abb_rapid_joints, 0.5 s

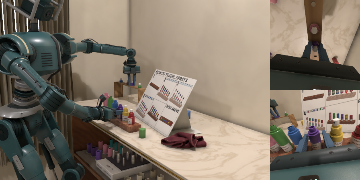R joints 59 18 -111 94 -62 -38 -55, 435 133 73, 55 83 -8, 83 -55 0, 45. L joints 96 93 -104 84 91 -81 -66, 346 608 130, 2 0 -100, 84 55 1, 22. Torso joints 410. Base. Camera 956 -1338 497, -28 94 -20, 96 29 0
T_ROB_R: MoveAbsJ [59.1,18.1,-111.1,94.4,-61.8,-38.0,-54.7], vmax, fine, tool0;
T_ROB_R: g_MoveTo 45.0;
T_ROB_L: MoveAbsJ [95.6,93.1,-103.8,83.5,90.9,-80.9,-66.3], vmax, fine, tool0;
T_ROB_L: g_MoveTo 22.0;
Set_torso [410.2];
Set_base [0.0,0.0,0.0];

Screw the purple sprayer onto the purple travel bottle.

T_ROB_R: MoveAbsJ [59.1,18.1,-111.1,94.5,-61.7,-38.0,-54.7], vmax, fine, tool0;
T_ROB_R: g_MoveTo 0.0;
T_ROB_L: MoveAbsJ [95.6,93.1,-103.9,83.5,90.9,-80.8,-66.3], vmax, fine, tool0;
T_ROB_L: g_MoveTo 1.2;
Set_base [0.1,-0.1,0.0];
